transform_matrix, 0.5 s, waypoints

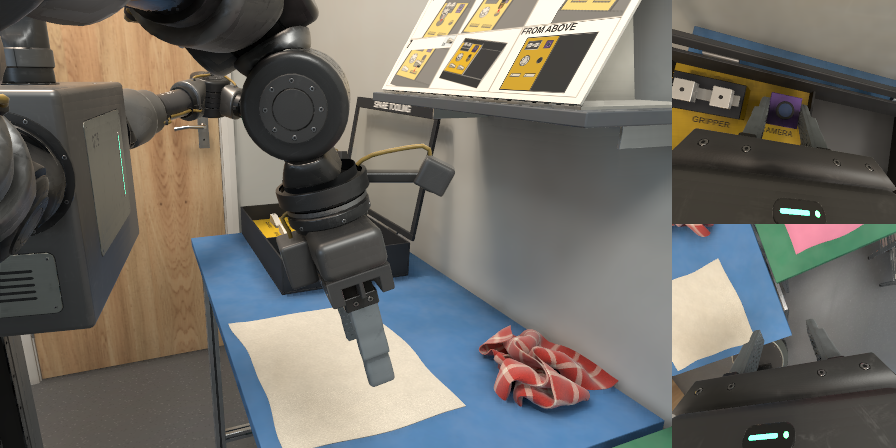R 397 -379 212, 26 0 -97, 0 -100 0, 60. L 593 454 76, 56 8 -82, 15 -99 0, 39. Base. Camera 288 -730 434, 22 93 -30, 97 -23 1
right matrix: 0.966 0.004 0.259 0.397 0.005 -1.000 -0.001 -0.379 0.259 0.002 -0.966 0.212; gripper: 0.060
left matrix: 0.812 0.149 0.565 0.593 0.123 -0.989 0.085 0.454 0.571 0.001 -0.821 0.076; gripper: 0.039
base: 0.000 0.000 0.000

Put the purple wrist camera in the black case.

left matrix: 0.807 0.149 0.572 0.593 0.123 -0.989 0.085 0.454 0.578 0.002 -0.816 0.064; gripper: 0.025
